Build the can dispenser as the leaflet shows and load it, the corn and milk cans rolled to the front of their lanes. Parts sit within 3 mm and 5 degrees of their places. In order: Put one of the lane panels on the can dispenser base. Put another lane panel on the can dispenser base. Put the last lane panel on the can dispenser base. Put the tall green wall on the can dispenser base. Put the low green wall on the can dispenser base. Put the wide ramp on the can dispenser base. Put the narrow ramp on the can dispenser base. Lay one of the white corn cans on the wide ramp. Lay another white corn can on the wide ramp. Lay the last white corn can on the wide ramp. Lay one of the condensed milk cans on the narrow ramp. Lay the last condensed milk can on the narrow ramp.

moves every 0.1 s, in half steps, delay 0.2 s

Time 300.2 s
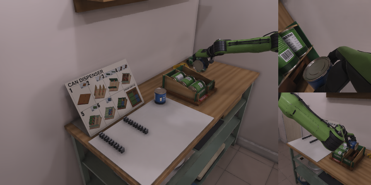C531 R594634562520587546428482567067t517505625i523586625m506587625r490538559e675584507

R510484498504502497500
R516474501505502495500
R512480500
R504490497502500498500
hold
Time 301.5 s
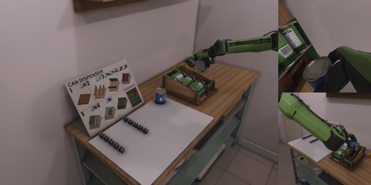C531 R596635562523585548428482567067t517505625i523586625m506587625r490538559e676585509

R499544496e500546500
R499544496e500546500
R499546496e500546498
R500544498e500546500
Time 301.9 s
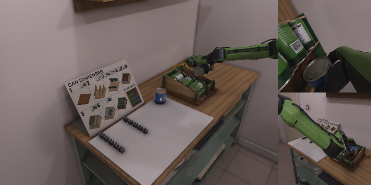C531 R596646562523585547428482567067t517505625i523586625m506587625r490538559e676595508

R500542498e500544500
R500542498e500546500
R499544496e500546500
R499538496e500542502
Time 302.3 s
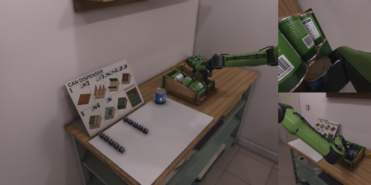C531 R596656562523585547428482567067t517505625i523586625m506587625r490538559e676605508

R497526496e501534504
Re500518502
R500500498
hold
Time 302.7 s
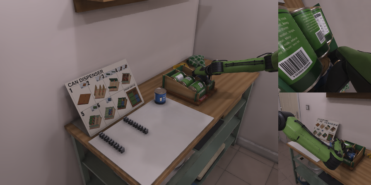C531 R596664562523585548428482567067t517505625i523586625m506587625r490538559e676614509

hold
hold
R500500498t501529497i499486499m500485497
Rt500505500i500498500m500497500
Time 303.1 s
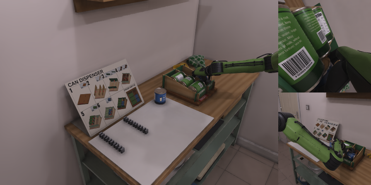C531 R596665562523585548428482567067t517505625i523586625m506587625r490538559e676615509

Rt500499500i500501500m500501500
Rt500498500i500502500m500503500
Rt500497500i500503500m500504500
Rt499497500i500505500m500505500r500500501
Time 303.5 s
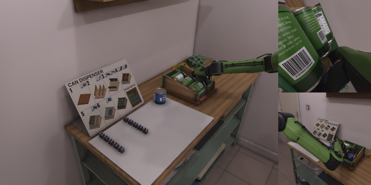C531 R596665562523585548428482567071t517502625i524588625m506588625r490538559e676615509

Rt498498500r500501504
Rr500501505
Rr500501504
Rt499501500r500501504
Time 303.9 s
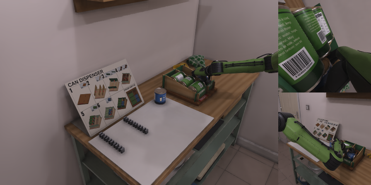C531 R596664562523585548428482567080t516499625i524593625m506593625r490539562e676615509

hold
Rr500501502
Rt500501500
hold
hold
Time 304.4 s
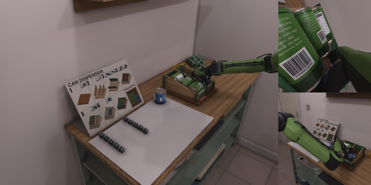C531 R596665562523585548428482567079t515500624i524593625m506593625r490540566e676615509

Rt500502500
hold
Rt499502500
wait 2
R500498500
R500488500e500488500
R500470500e500472500
R500454500e500456502
R500444500e501450504
